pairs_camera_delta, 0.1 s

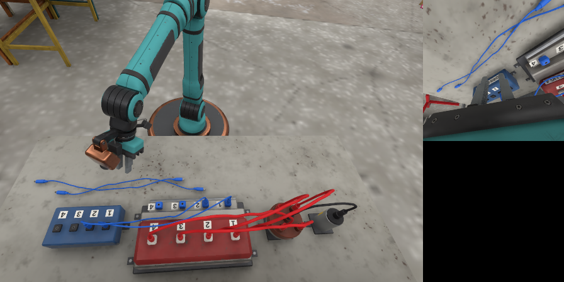R -285 85 647, -22 82 53, 91 37 -19, 24. Base. Camera 720, 8 -59 -81

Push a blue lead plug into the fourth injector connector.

position x=+38 y=-6 z=+10 rotation rx=+10.0 ry=+15.9 rz=+10.4 | base forward=+0 left=+0 turn_left=+0.0
